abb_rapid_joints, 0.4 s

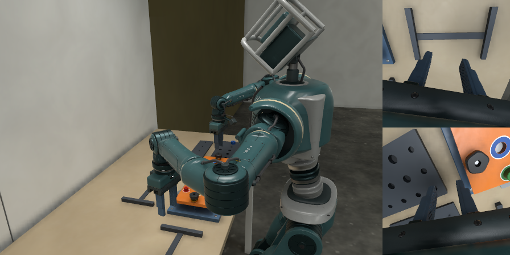R joints 83 64 -96 117 -98 80 -122, 390 -268 104, 0 1 -100, 7 100 1, 33. L joints 113 93 -115 131 -92 89 -148, 304 366 167, 0 -1 -100, 12 99 -1, 47. Torso joints 430. Base. Camera -129 1049 699, 42 -84 -34, -90 -44 -4
T_ROB_R: MoveAbsJ [82.9,64.0,-95.9,117.5,-98.0,80.1,-122.0], vmax, fine, tool0;
T_ROB_R: g_MoveTo 33.2;
T_ROB_L: MoveAbsJ [112.6,92.6,-114.5,131.1,-91.9,88.8,-147.9], vmax, fine, tool0;
T_ROB_L: g_MoveTo 46.7;
Set_torso [430.4];
Set_base [0.0,0.0,0.0];

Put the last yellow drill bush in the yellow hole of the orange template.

T_ROB_R: MoveAbsJ [79.9,78.7,-95.5,115.1,-98.1,76.7,-130.6], vmax, fine, tool0;
Set_base [0.1,0.0,0.0];
